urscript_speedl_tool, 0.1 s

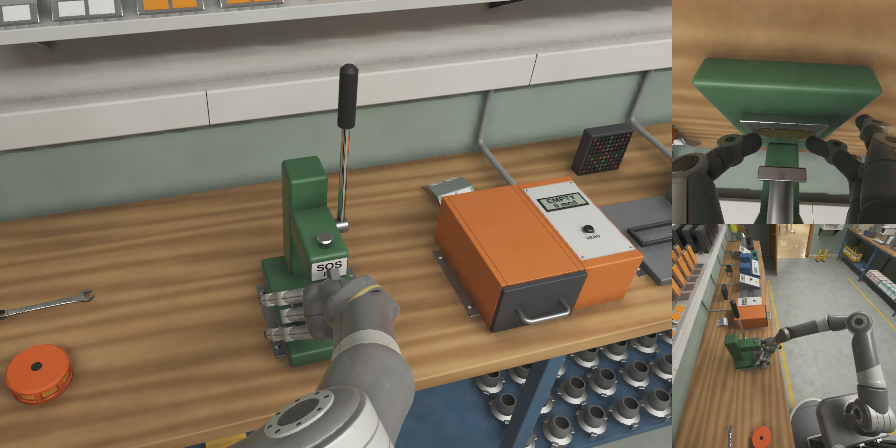R 8 866 762, -19 72 67, -96 1 -28, 54, tips 0 -40 164, 30 100 174, 0 38 166, -30 100 174. Camera 926, 2 66 75, 100 -4 0

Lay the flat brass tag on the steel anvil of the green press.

speedl(in_tool([-0.003, 0.001, -0.044, 0.00, 0.00, 0.00]), a=5)
rq_move(160)
set_thumb([0.000, 0.000, 0.010])
set_index([0.000, 0.000, 0.000])
set_middle([0.000, 0.006, 0.015])
set_ring([0.000, 0.000, 0.000])
